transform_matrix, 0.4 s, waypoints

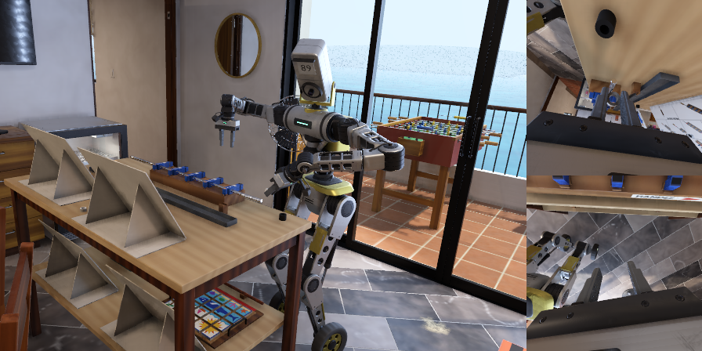R 299 -330 188, 0 0 -100, 51 -86 0, 46. L 392 168 110, 19 -68 -71, 97 26 0, 21. Base. Camera 1273 1334 610, -56 -78 -29, -82 57 5
right matrix: 0.860 0.510 0.002 0.299 0.510 -0.860 -0.002 -0.330 0.000 0.003 -1.000 0.188; gripper: 0.046
left matrix: -0.180 0.966 0.186 0.392 0.685 0.258 -0.681 0.168 -0.706 0.004 -0.708 0.110; gripper: 0.021
base: 0.000 0.000 0.000

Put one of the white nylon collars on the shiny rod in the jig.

left matrix: -0.180 0.966 0.186 0.396 0.685 0.258 -0.681 0.151 -0.706 0.005 -0.708 0.064; gripper: 0.000
